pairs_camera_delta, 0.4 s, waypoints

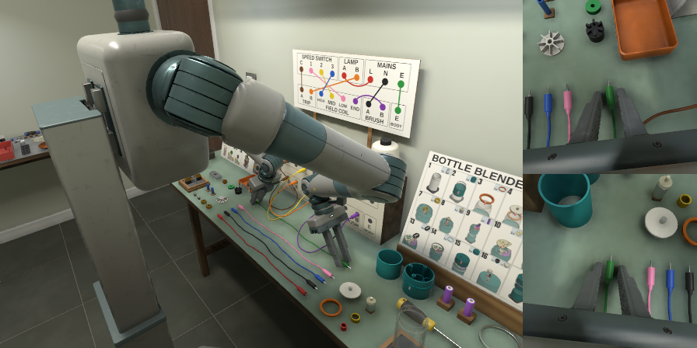R 262 278 1077, 35 94 2, -82 31 -48, 27. L -22 112 1445, -23 60 77, 81 -31 49, 27. Camera 1592, -7 -89 -45

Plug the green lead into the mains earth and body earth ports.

R: position x=+0 y=+1 z=+1 rotation rx=+0.1 ry=+0.0 rz=+0.0 grip=-27 | L: position x=+0 y=+0 z=+0 grip=-27
